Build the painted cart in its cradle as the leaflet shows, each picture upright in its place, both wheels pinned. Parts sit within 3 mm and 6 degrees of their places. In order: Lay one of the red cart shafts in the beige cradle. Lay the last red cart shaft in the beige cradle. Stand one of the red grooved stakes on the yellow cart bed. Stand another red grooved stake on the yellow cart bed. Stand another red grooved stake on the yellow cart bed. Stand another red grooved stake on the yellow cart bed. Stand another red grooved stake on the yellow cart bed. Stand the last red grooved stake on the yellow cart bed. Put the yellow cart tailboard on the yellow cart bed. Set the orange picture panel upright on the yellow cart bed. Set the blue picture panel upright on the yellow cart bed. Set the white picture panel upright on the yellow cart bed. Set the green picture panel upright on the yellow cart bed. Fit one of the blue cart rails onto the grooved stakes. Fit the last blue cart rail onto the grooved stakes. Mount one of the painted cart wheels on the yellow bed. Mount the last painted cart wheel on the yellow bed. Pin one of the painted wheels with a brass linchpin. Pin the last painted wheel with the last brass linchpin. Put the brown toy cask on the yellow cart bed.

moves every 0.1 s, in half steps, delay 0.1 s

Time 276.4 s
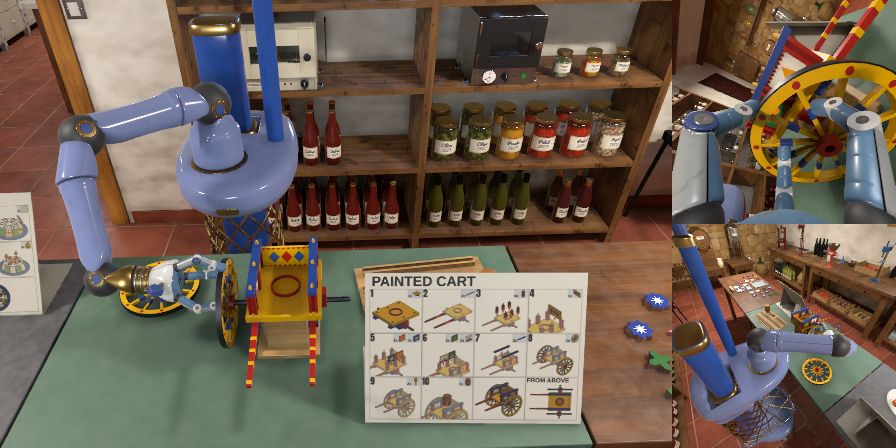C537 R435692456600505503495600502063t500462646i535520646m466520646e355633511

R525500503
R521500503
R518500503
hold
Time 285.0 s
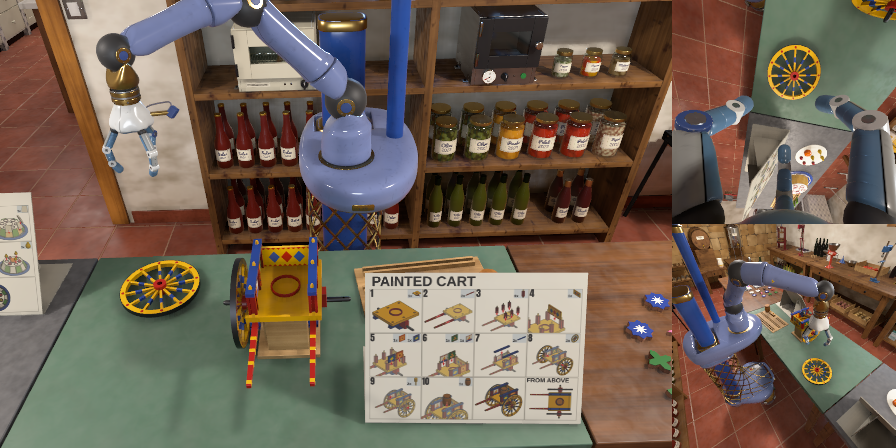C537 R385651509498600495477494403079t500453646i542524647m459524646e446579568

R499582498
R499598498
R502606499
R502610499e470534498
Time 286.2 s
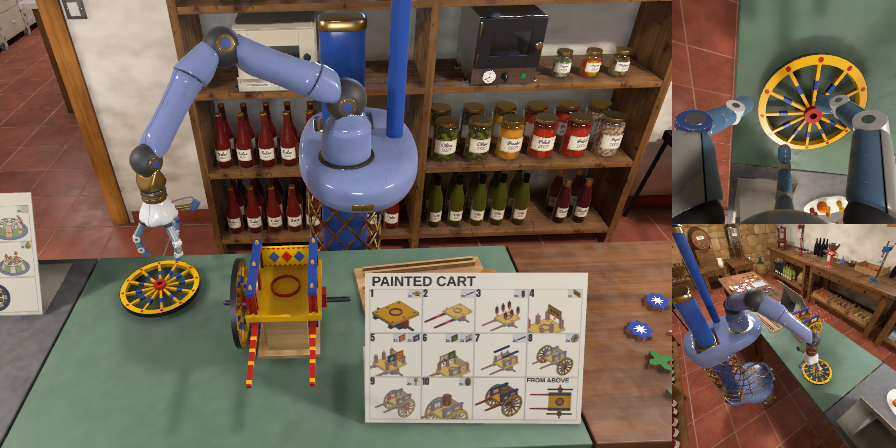C537 R385716509499600495477494403079t500453646i542524647m459524646e428604562

R500532500
hold
hold
hold
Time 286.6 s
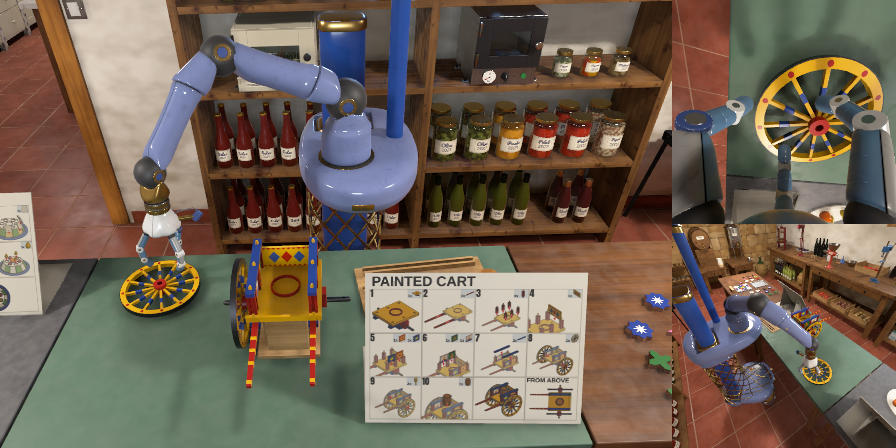C537 R385720509498600494477494403079t500453646i542524647m459524646e427606561

R498516501
R498532501
R500532500
R499522498
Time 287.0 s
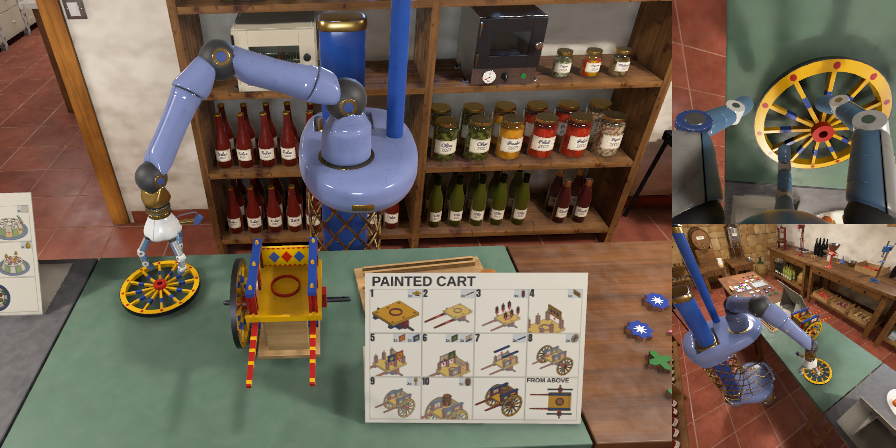C537 R385725509498600495477494403079t500453646i542524647m459524646e426609560

R500518500
R500516500
R500516500
R502514499
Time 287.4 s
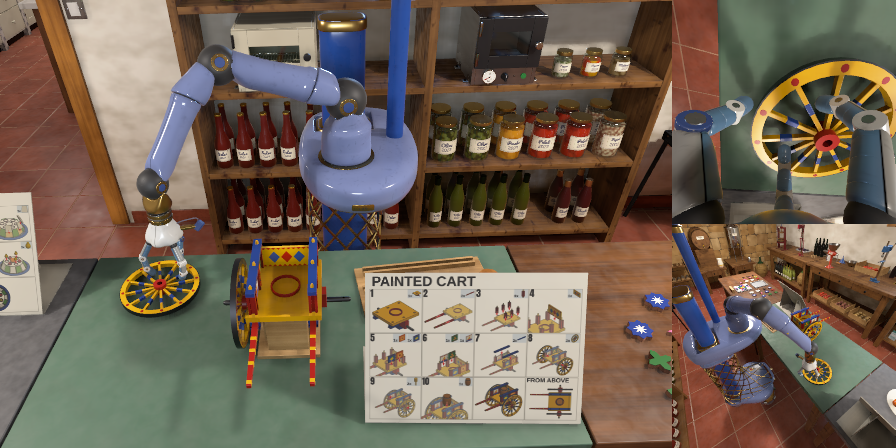C537 R385729509498600495477494403079t500453646i542524647m459524646e425611559

R502510499
hold
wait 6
Rt500505500i496498500m504497500
hold
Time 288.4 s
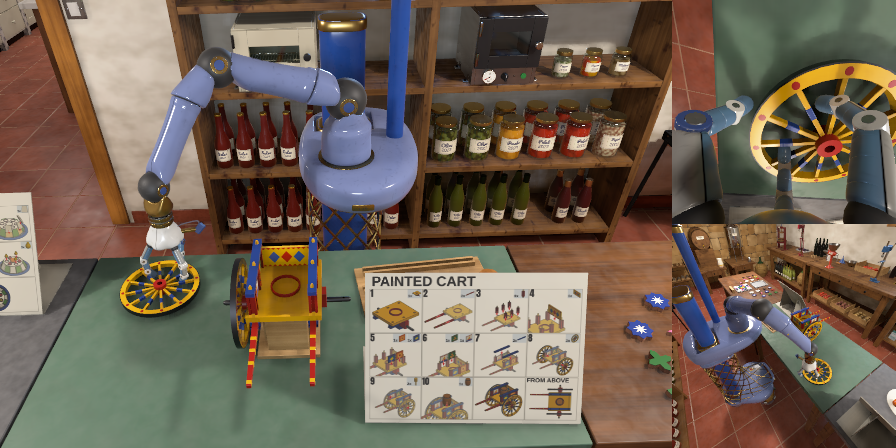C537 R385730509498600495477494403076t500455646i540523647m461523646e425612559

Rt500505500i496498500m504497500
Rt500505500i496497500m504497500
Rt500505500i496497500m504497500
Rt500499500i496497500m501500500
Rt500505499i493496499m507496499
Rt500517496i479488494m521488494
R501500502t500528491i467482486m533481486
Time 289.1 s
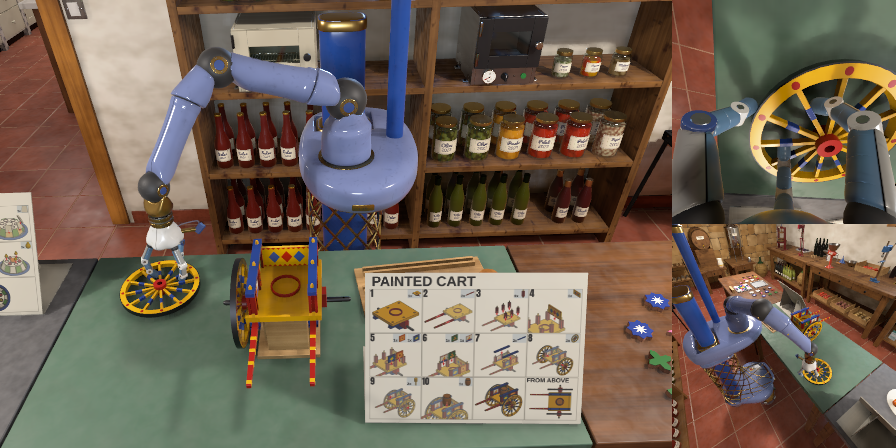C537 R385730509498600495477494403065t500459646i535520647m465520647e425612559

Rt500530489i465480483m536479483
R500494500
R499482498t500528490m535479483
R499470498
R500464500
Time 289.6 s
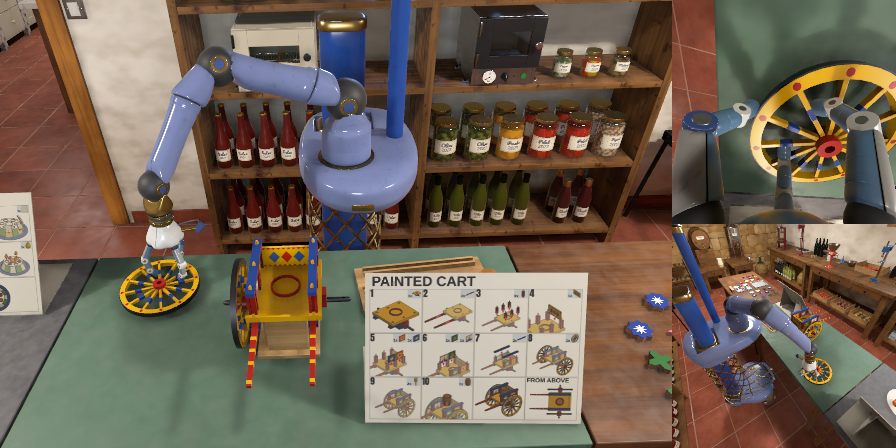C537 R385728509498600495477494403064t500461646i535521646m465520646e426610559

R501468502
R501482502
hold
hold
